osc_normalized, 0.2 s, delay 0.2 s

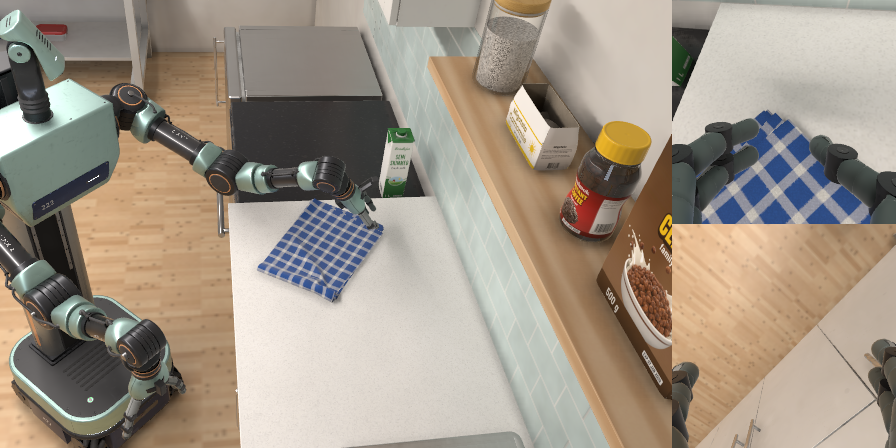R 656 -237 883, 0 0 -100, 0 100 0, 126, tips 0 -75 146, 12 74 147, -12 74 147. L 723 492 988, 29 54 -79, 79 -60 -12, 38, tips 0 28 145, 12 -27 146, -12 -27 147. Camera 1348 -702 2194, -38 62 -68, 80 59 9

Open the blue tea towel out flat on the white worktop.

[0.000, 0.000, 0.000, 0.000, 0.000, 0.000, -1.00, 0.000, 0.000, 0.000, 0.000, 0.000, 0.000, 0.000, 0.000, 0.000, -0.004, -0.001, -0.051, 0.000, 0.000, 0.000, 0.39, 0.000, 0.000, 0.000, 0.000, 0.000, 0.000, 0.000, 0.000, 0.000]
